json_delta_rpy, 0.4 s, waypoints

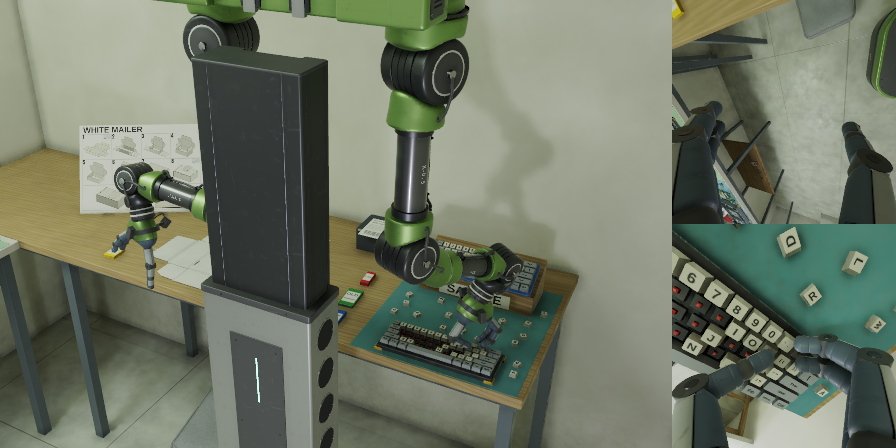R 314 -301 830, 7 -7 -100, 71 -70 9, 19, tips 0 -18 129, 12 18 131, -12 18 131. L 46 524 976, -4 36 -93, -27 -90 -33, 126, tips 0 75 145, 12 -74 147, -12 -74 147. Base. Camera -1126 -686 1933, 78 42 -47, 47 -88 0

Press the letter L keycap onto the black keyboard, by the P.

{"right": {"position": {"x": 43.1, "y": -0.7, "z": 8.4}, "rotation": {"roll": 1.5, "pitch": 1.5, "yaw": 8.7}, "grip": 0.29, "thumb": {"thumb_x": 0.0, "thumb_y": -11.3, "thumb_z": 1.8}, "index": {"index_x": 0.0, "index_y": 7.6, "index_z": 0.0}, "middle": {"middle_x": 0.0, "middle_y": 7.6, "middle_z": 0.0}}, "left": {"position": {"x": 0.3, "y": -0.2, "z": 0.2}, "rotation": {"roll": 0.0, "pitch": 0.1, "yaw": 0.0}}, "base": {"forward": 0.2, "left": 0.0, "turn_left": 0.0}}
